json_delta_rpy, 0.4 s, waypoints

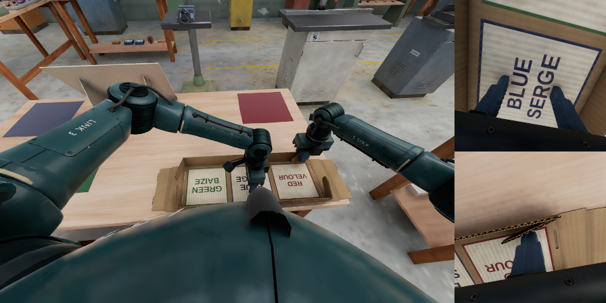R 524 -201 37, 0 0 -100, 24 -97 0, 0. L 407 -17 15, 0 0 -100, 97 24 0, 60. Base. Head 10 52. Camera 101 14 564, 61 11 -79, 17 -98 0

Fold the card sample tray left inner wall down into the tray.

{"right": {"position": {"x": -10.5, "y": -46.9, "z": -2.3}, "rotation": {"roll": 0.0, "pitch": 0.1, "yaw": -0.1}}, "left": {"position": {"x": 0.9, "y": 0.3, "z": -10.9}}, "base": {"forward": 0.1, "left": 0.0, "turn_left": 0.0}, "head": {"pan": -0.1, "tilt": 0.0}}
